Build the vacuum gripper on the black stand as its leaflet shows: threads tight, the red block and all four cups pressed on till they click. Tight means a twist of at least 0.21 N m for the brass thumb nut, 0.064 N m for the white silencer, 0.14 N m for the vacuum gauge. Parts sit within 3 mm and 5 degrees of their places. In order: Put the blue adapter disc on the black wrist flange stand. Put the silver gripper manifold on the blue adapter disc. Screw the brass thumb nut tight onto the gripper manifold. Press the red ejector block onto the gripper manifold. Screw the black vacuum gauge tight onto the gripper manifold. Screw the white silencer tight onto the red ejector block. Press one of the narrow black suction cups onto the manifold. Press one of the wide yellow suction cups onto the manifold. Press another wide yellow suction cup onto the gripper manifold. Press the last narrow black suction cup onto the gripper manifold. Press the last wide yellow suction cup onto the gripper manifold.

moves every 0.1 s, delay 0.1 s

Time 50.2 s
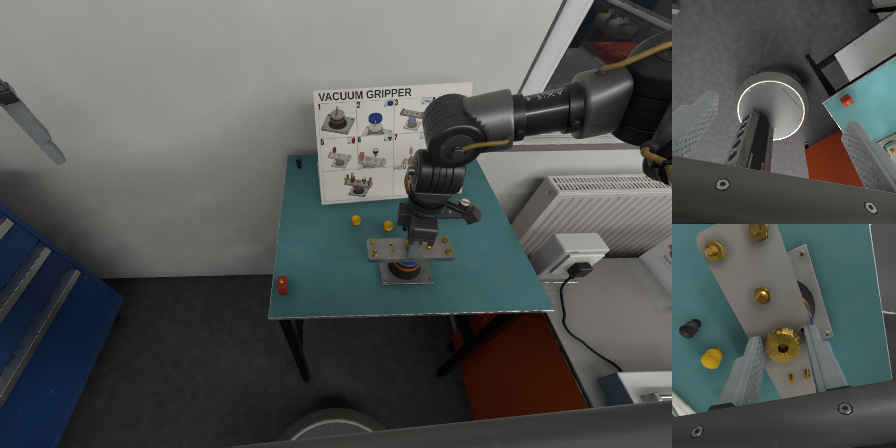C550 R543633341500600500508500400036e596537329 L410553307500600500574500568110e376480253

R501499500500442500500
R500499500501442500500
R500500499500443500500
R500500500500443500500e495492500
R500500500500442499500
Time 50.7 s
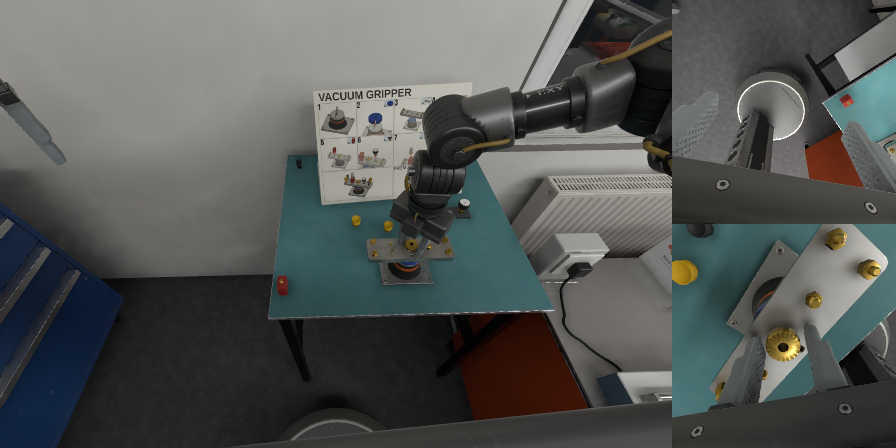C550 R543633341500600500583500444036e595534329 L410553307500600500574500568110e376480253

R500500500501442500500
R500499500500443500500
R501499500500443500500e497490499
R500500500500443500500
R500500500500443500500
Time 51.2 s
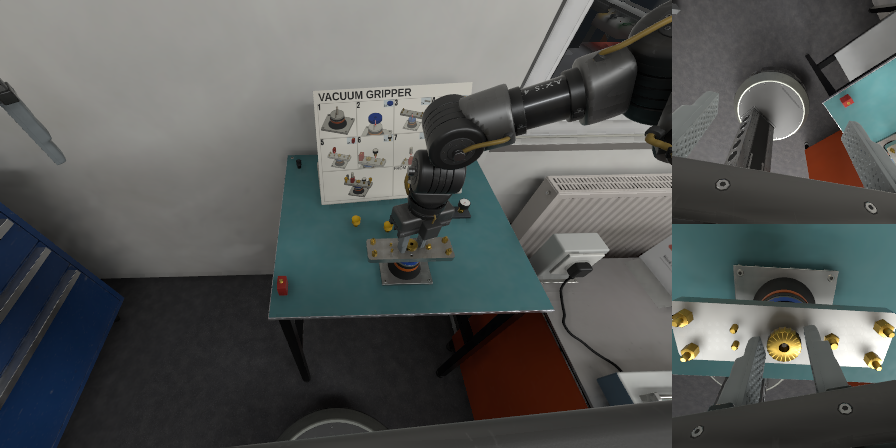C550 R543633341500600500587500549036e592529329 L410553307500600500574500568110e375480253

R500500500500443500500
R500500500500442500500e501502500
R500500499500442500500
R500500500500443500500
R500500500500442499500e498500501
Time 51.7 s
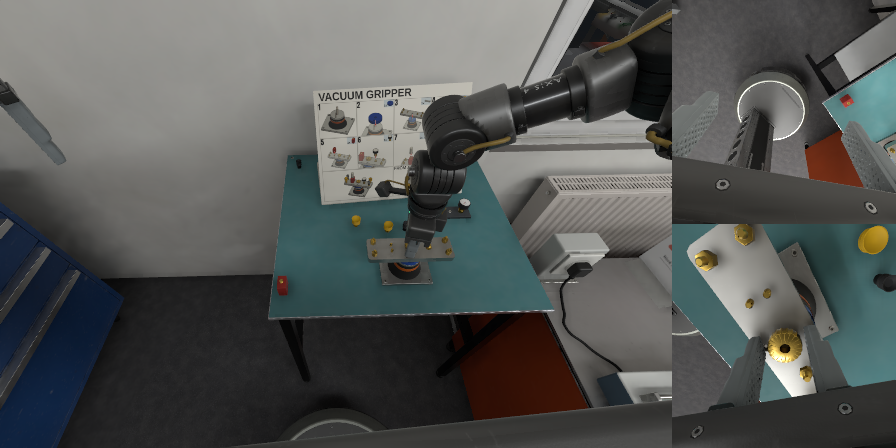C550 R543633341500600500506500600036e592528329 L410553307500600500574500567110e375480253

R500500500500442499500
R500500500500442500500
R501500500500455500500
R501500499500476500500
hold
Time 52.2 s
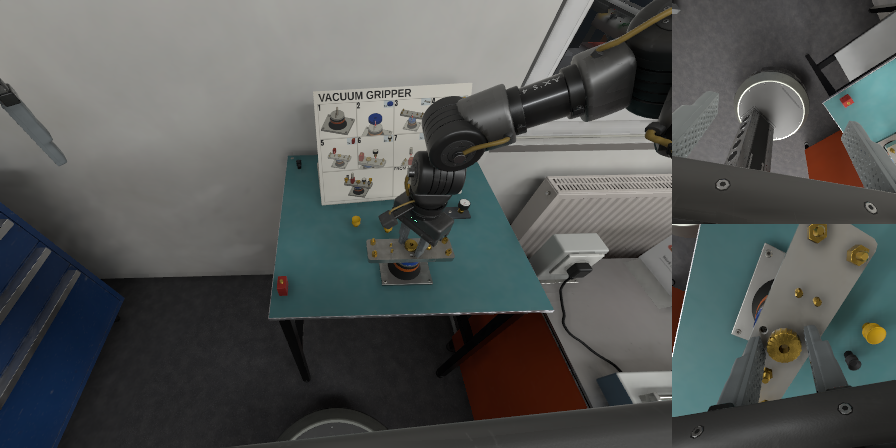C550 R543634341500600501431500573036e591528329 L410553307500600500574500568110e375480253

hold
hold
R500500500500500500464
hold
hold
hold
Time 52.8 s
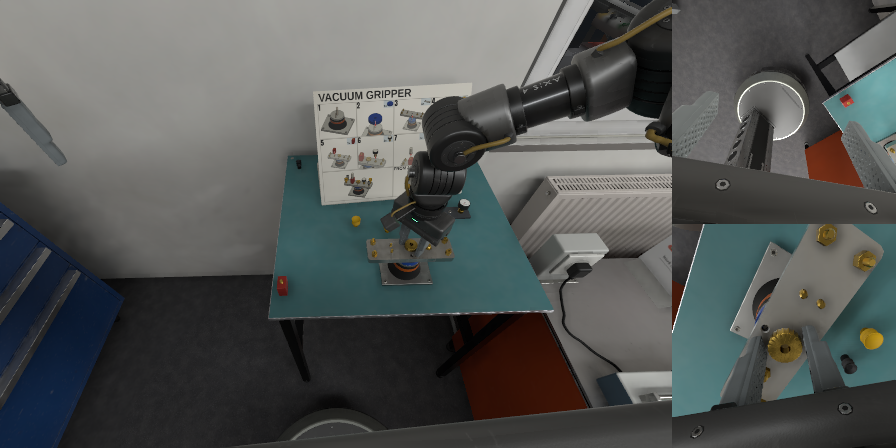C550 R543634341500600501431499572027e592528329 L410553307500600500574500568110e375480253

hold
hold
R500500500499512500500
R500500500499534500500
R500500500500551500500
R500500500500557500500
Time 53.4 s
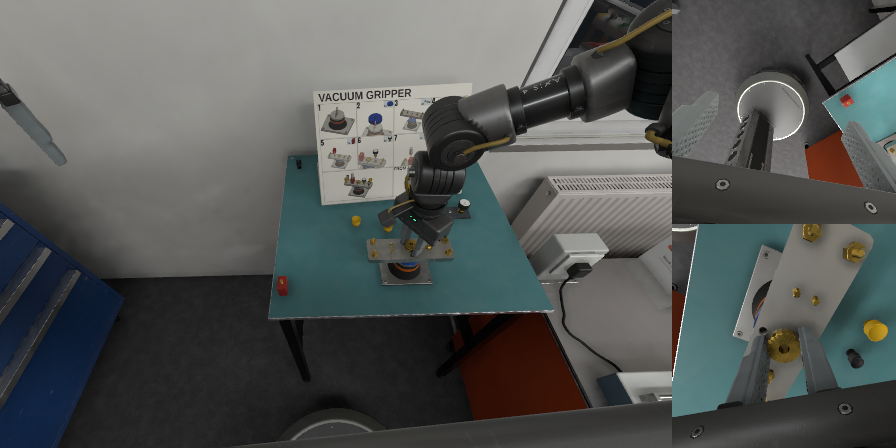C550 R543634342500600500454500589026e593530329 L410553307500600500574500568110e375480253

R500500499500557500500
R500500499500557500500
R500500499500557500500e503505500
R500500499500558500500
R500500499500558500500
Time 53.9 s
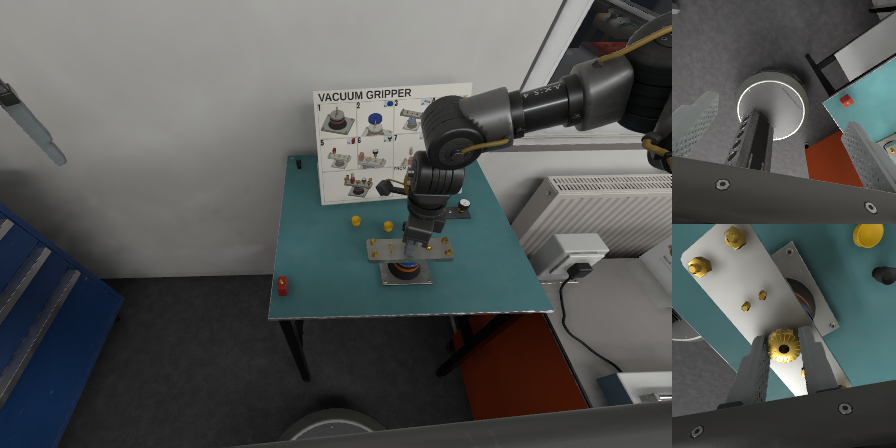C550 R543633341500600500550500587026e594533329 L410553307500600500574500567110e375480253

R500500499500558501500
R500500499500558501500e503507500
R500500499500557500500
R500500499500558500500
R500500499500558500500
